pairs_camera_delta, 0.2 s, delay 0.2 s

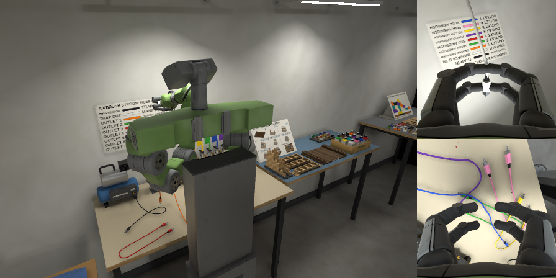R 155 258 1584, 3 93 38, -4 38 -92, 25, tips 19 -21 131, 18 21 131, -18 21 131, -18 -21 131. L -269 -173 1308, -70 14 70, -71 -5 -70, 0, tips 19 6 129, 18 -4 129, -18 -11 128, -18 11 129. Base. Camera 982, -3 -92 -39

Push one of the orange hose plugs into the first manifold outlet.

R: position x=-115 y=+15 z=-10 rotation rx=-0.6 ry=-31.9 rz=-13.0 grip=-1 thumb thumb_x=+0 thumb_y=+0 thumb_z=+0 index index_x=+0 index_y=+0 index_z=+0 middle middle_x=+0 middle_y=+0 middle_z=+0 ring ring_x=+0 ring_y=+1 ring_z=+0 | L: position x=+0 y=+1 z=-1 thumb thumb_x=-1 thumb_y=-14 thumb_z=-11 index index_x=+0 index_y=+23 index_z=-19 middle middle_x=+0 middle_y=+23 middle_z=-15 ring ring_x=+0 ring_y=-24 ring_z=-17 | base forward=+0 left=+0 turn_left=+0.0
